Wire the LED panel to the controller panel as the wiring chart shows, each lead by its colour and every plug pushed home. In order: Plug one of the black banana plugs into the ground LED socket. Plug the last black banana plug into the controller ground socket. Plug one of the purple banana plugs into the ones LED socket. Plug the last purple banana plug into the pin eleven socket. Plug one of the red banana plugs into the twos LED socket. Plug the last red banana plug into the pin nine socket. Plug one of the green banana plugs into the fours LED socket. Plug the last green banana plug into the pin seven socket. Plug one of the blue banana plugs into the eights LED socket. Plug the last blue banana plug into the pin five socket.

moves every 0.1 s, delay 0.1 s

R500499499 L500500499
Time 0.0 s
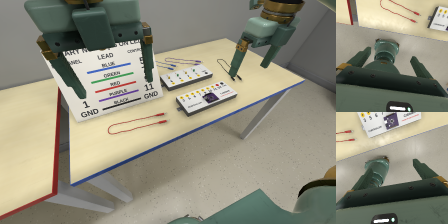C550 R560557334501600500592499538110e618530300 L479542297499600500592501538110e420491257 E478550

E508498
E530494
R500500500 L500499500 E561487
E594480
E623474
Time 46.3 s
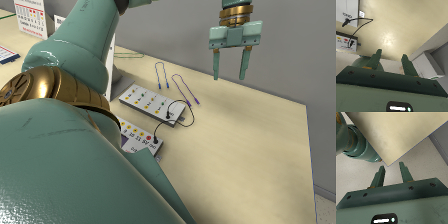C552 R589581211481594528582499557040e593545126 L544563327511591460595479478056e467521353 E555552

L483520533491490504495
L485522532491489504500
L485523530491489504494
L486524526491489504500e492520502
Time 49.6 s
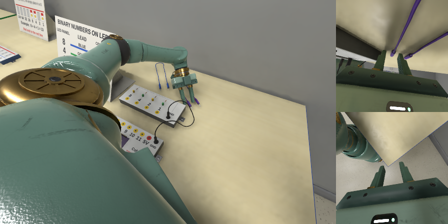C552 R589582211481594528582499557040e593546126 L527622355524571434594501534032e460556353 E555552

L500500499500499500468
hold
L499500500500500500500
L499500500
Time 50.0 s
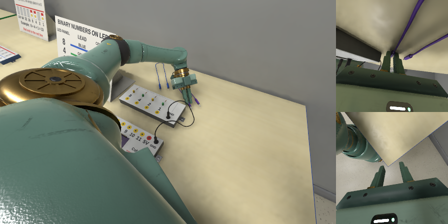C552 R589582211481594528582499557040e593546127 L528622355524571434594501535009e460556353 E555552

hold
hold
L500494500501501499500
L499488501501501498500
L499481502501502497500
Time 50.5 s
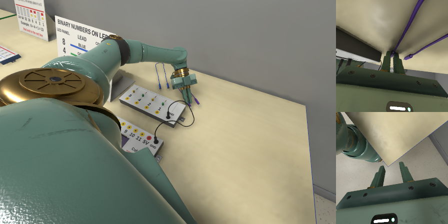C552 R589582211481594528582500557040e593546126 L527622355524571434594500534009e459556353 E555552

L498479502502503496500
L497478502504505493500
L495479502506507490500
L494481501508508489500
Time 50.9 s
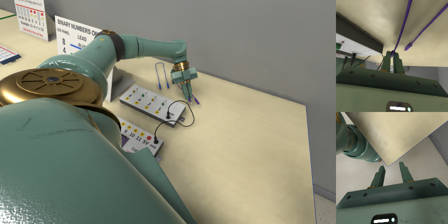C552 R589582211481594528582500557040e593546126 L527614356526572436595493530009e455553353 E555552

L492483500508508489500
L490484499508508488500
L489484498507509488500
L489486497507509489500
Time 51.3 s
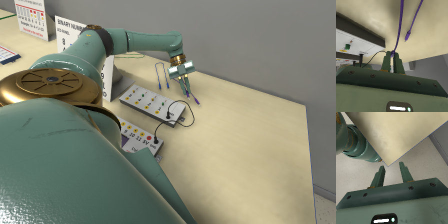C552 R589582211481594528582500557040e593546126 L523607356531575442595474517009e447549352 E555552

L489488497508508489500
L488490497508508489500
L487491497508509488500
L488494496508509489500
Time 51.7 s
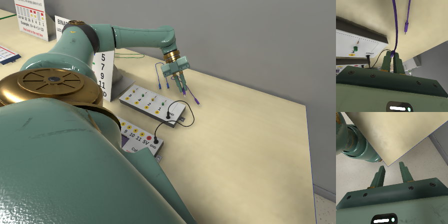C552 R589582211481594528582500557040e593546126 L519602355536576446591458501009e438546350 E555552

L489496496508509490500
L490497496509509491500
L490498497510509492500
L489498497510509492500
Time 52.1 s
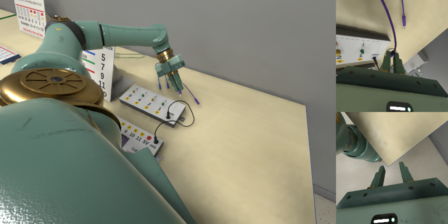C552 R589582211481594528582500557040e593546126 L514600354541577451582445483009e430543347 E555552

L489498497511509492500
L489498497511509493500
L489498497511509493500
L489498497511509492500
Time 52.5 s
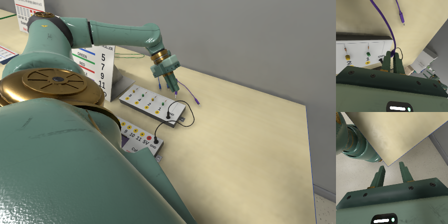C552 R589582211481594528582500557040e594546126 L510599353544579458572441464009e424539343 E555552

L489499497511509492500
L489499496510509493500
L490499496510509493500e486496489
L490499496511509492500
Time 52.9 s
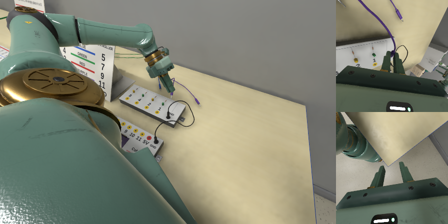C552 R589582211481594528582500557040e593546127 L505599352547581464560441446009e418535339 E555552

L489499496511509492500
L489497495511510492500
L490498494511510493500
L490499495511509493500
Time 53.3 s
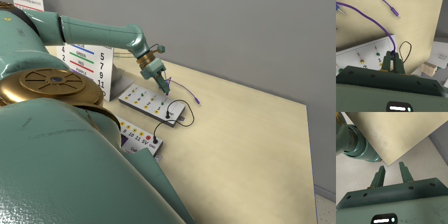C552 R589580211481594528582499557040e593545126 L501597349552580471544445429009e411532333 E555552

L490499495510509492500
L490498495511509492500
L491498495511509492500
L492498494511509493500
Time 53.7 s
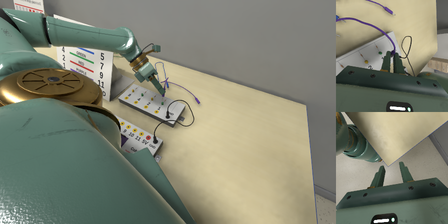C552 R589581211481594528582500557040e593545126 L497597347557578476528454416009e406530327 E555552

L492498492511509493500
L492498492511509492500e486505483
L493499492511509492500
L493499492511509493500
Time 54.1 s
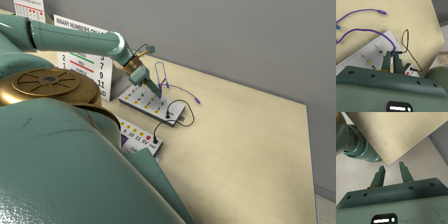C552 R589581211481594528582500557040e593545126 L493597345563575481512466407009e401531321 E555552

L494502491511509494500
L495507490512509494500
L495513490513508495500
L496517490512507496500
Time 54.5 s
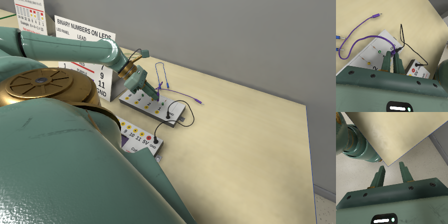C552 R589581211481594528582500557040e593546126 L491598341568572485497482402009e397533315 E555552

L498517491510506497500
L499514493508505498500
L498509496506503498500
L498505498
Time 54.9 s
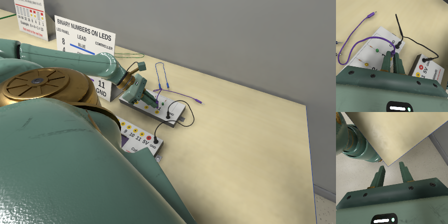C552 R589581211481594528582499557040e593546126 L491605338570571489487498401009e395536312 E555552

hold
L500500500
hold
hold
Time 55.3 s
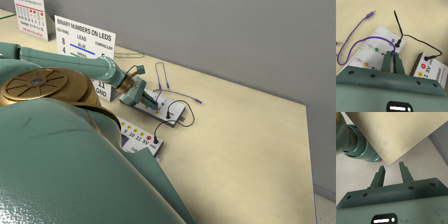C552 R589581211481594528582499557040e593546126 L490607337571570490486500401009e395537311 E555552

L499501501
L499503501
L500504501
L500504501
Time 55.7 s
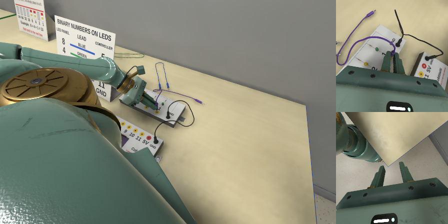C552 R589581211481594528582499557040e593546126 L490608338571570490486500401009e395537311 E555552

L500504501
L500503500
L500503499
hold
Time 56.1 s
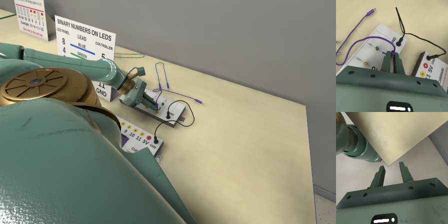C552 R589581211481594528582499557040e594546127 L490609338571570490486500401009e395538312 E555552

L500501499
hold
hold
hold
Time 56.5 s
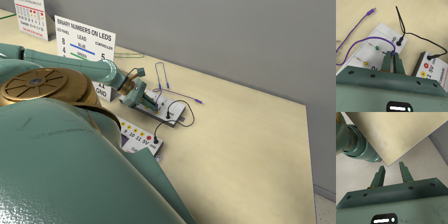C552 R589581211481594528582499557040e593546126 L490609338571570491486500401009e395538312 E555552

hold
hold
hold
hold
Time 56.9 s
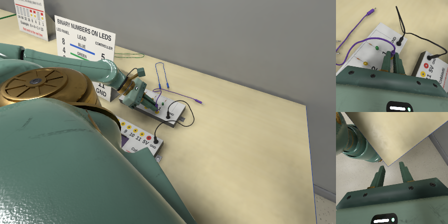C552 R589581211481594528582499557040e593546126 L490609338571570491486500401009e395538312 E555552

hold
hold
hold
hold
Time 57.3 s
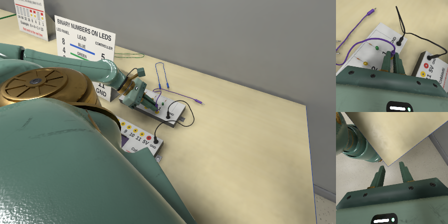C552 R589581211481594528582499557040e593546126 L490609338571570491486500401009e395538312 E555552

hold
hold
hold
hold
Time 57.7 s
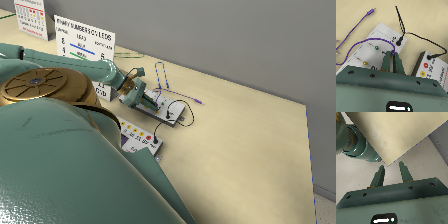C552 R589581211481594528582499557040e593546126 L490609338571570491486500401009e395538312 E555552

hold
hold
hold
hold
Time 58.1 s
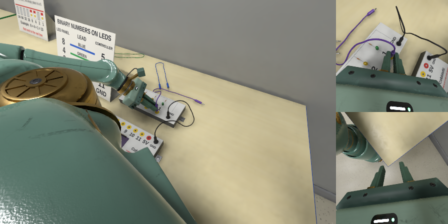C552 R589581211481594528582499557040e593546126 L490609338571570491486500401009e395538312 E555552

hold
hold
hold
hold
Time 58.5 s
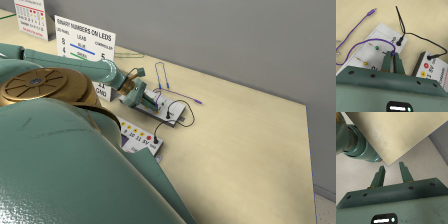C552 R589581211481594528582499557040e593546126 L490609338571570491486500401009e395538312 E555552

hold
L500501500
L500502500
L500503499
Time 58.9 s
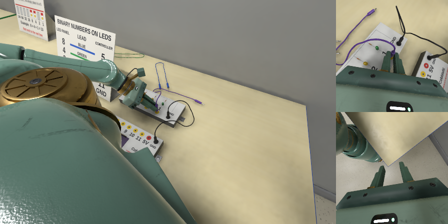C552 R589581211481594528582499557040e593546126 L490610338571570490486500401009e395538312 E555552

L501504499
L501504499
L500505499
L501505499
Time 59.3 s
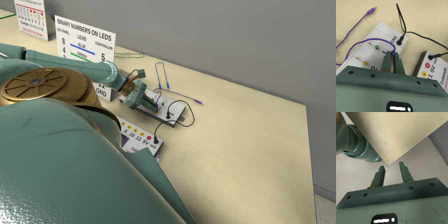C552 R589581211481594528582499557040e594546126 L490611338571570491486501401009e395538312 E555552

L501506499
L501506500
L500507500
Le501504501
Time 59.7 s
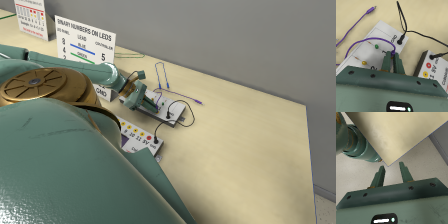C552 R589581211481594528582499557040e594546127 L490612338571570490486500401009e396539313 E555552

L500505500
hold
hold
hold
L500504500
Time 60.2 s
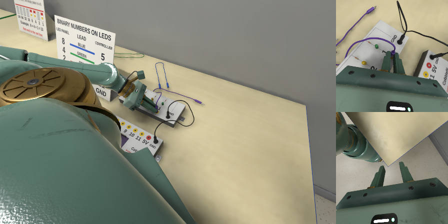C552 R589581211481594528582499557040e593545127 L490612338572569490486500401009e395540312 E555552

L500503499
L500502500
L500501500
L500500500
L500499500
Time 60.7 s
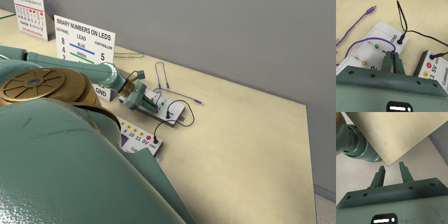C552 R589581211481594528582499557040e593545126 L490612338571570490486500401009e395539312 E555552

hold
hold
L500499500500500500519
L500500500
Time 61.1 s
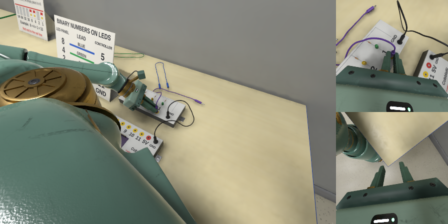C552 R589581211481594528582499557040e593545126 L490612338571570490486500401011e395539312 E555552

hold
hold
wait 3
L493495501
L486490502
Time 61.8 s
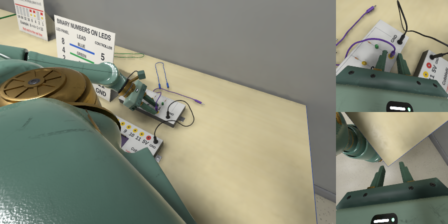C552 R589581211481594528582499557040e593545126 L490612338571570490486500401028e395539313 E555552

L482484503
L481480503498499501500
L485476505493495502500
L491474506489491502506
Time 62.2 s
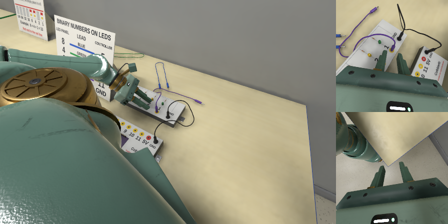C552 R589581211481594528582499557040e593545126 L482605339570571490488498401028e392537305 E555552

L495472507486488502500
L497472507486488503500
L499473507486488503500
L501475507486488502500
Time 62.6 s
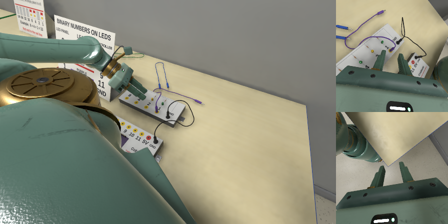C552 R589581211481594528582499557040e593545126 L480593342569571488505479402034e392529303 E555552

L502480508486488502500
L503486507486489503500
L505491506486489503500
L506494506486488503500e506494511
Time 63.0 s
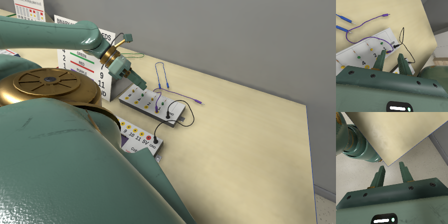C552 R589581211481594528582499557040e593545126 L481586345568572485522461411034e394523305 E555552

L507496507486488504500
L509497506487488504500
L512497506487488504500
L514497506487488504500e509499516
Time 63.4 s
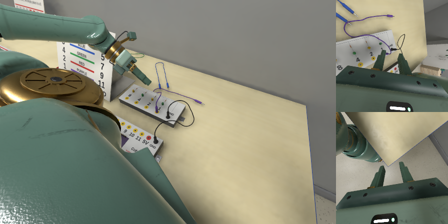C552 R589581211481594528582499557040e593545126 L484584348567572483539446426034e397520311 E555552

L516498507487488505500e509505517
L517498508487488504500
L519498507487488504500
L520498507487488504500
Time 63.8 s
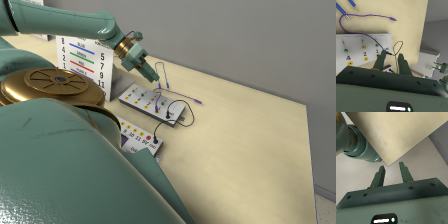C552 R589581211481594528582500557040e593545126 L491583350566573480554436446034e401520318 E555552

L520498507487488504500
L520498507487488504500
L520498507487488505500
L521498506487488505500
